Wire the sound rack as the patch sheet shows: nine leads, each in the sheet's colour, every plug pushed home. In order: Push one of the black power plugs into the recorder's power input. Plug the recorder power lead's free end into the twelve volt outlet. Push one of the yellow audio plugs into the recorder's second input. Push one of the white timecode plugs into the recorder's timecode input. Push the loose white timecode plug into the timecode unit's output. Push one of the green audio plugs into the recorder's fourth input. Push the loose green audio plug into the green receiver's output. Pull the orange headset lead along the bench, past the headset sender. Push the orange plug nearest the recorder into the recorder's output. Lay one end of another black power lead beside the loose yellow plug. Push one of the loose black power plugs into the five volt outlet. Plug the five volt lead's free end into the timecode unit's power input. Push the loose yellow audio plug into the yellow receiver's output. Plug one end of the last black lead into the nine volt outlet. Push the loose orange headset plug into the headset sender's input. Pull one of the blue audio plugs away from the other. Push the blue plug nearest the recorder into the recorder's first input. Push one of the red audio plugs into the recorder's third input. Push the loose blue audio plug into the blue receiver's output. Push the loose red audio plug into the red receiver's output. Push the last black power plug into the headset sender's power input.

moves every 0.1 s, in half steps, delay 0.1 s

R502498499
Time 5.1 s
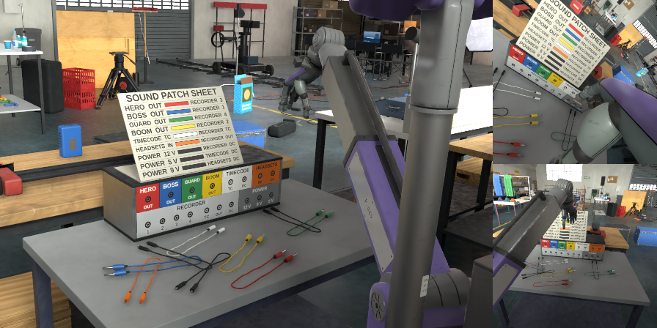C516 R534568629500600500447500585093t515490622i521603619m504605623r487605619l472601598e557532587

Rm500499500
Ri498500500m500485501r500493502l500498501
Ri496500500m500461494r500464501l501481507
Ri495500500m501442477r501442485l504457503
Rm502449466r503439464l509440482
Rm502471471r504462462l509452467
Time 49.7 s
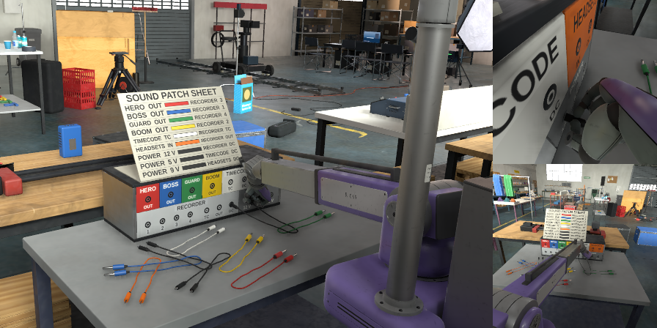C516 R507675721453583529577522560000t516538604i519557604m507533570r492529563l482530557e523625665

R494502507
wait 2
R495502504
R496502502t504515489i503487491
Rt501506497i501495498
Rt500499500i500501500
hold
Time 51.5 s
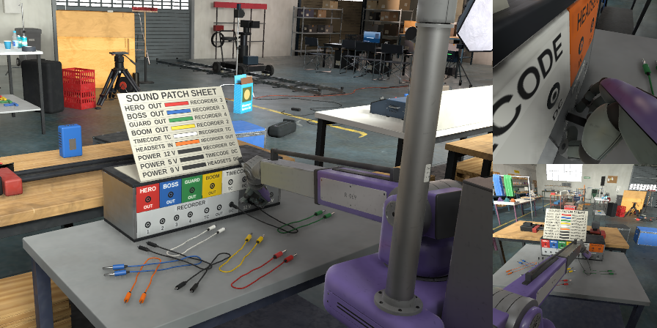C516 R507675721453583529577522560009t517527604i517568605m506535584r492530575l482531565e523625665

R509482490i500499500m500501503r499501503l500501505
R514468483m500501502
R518460477m500501502
R517458469m500501501
R513464460500504500500
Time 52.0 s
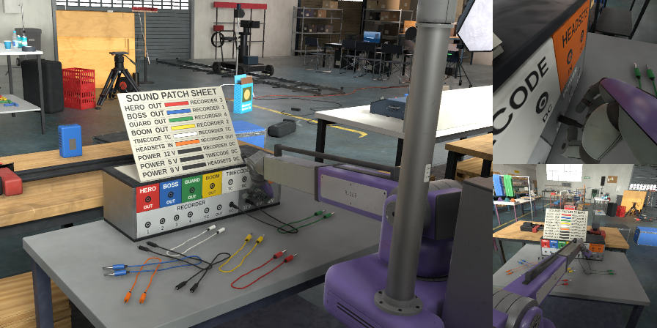C516 R510668717453583529577522560009t517528604i517568605m506536587r491531578l482532570e526619660

R505476456498512496500
R501488456498522494500
R497496453499528492500
R497500447499532492500
R494502440499534492500
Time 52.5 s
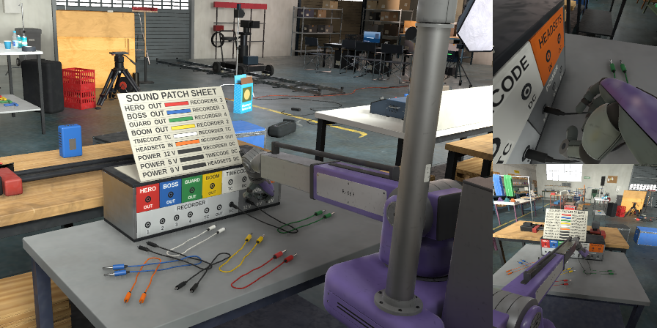C516 R511665705463585536587519545009t517528604i518568605m506536587r491531578l482532570e519616650

R491502434498536490500
R489504429498536490500
R491508428498536490500
R491506428498534490500
R492504430498534490500
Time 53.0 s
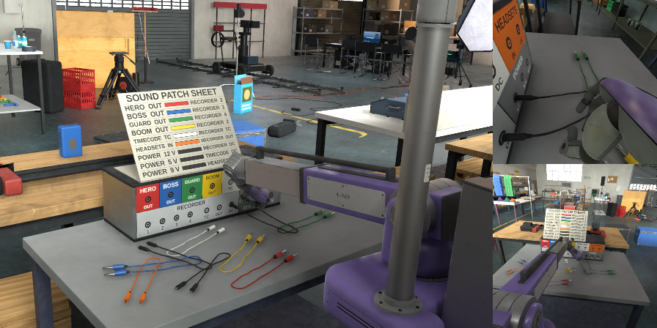C516 R509667689482588544598512516009t517528604i518568605m506536587r491531578l482532570e507618638

R491502432498534490500
R490504435498536490500
R490504437497536493500
R492508440497534493500
R491510449498532490500
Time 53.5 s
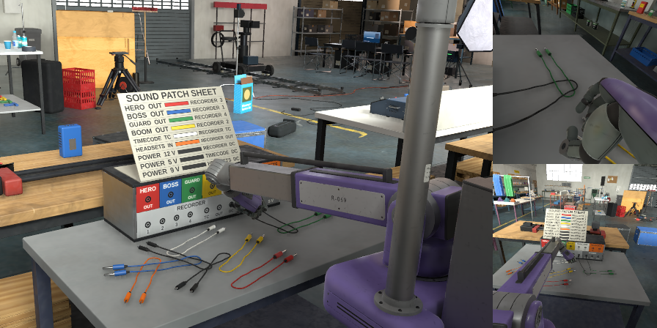C516 R507668672502589545599505487009t517528604i518568605m506536587r491531578l482532570e495620631

R491516458498530490500
R493524464498522494500
R496534469497512499500
R500544480
R501548491500502500500
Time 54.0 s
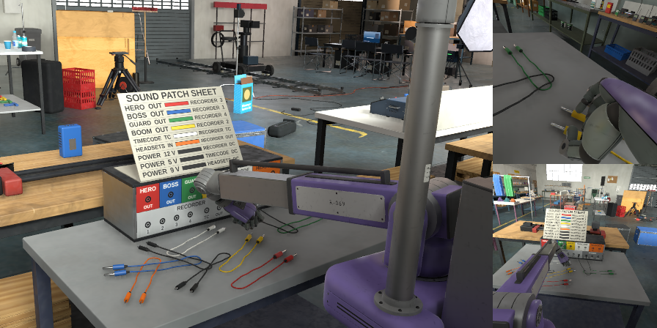C516 R506675664513589543596500471009t517528604i518568605m506536587r491531578l482532570e490627629

R502542499
R501526502
R503512501
hold
hold
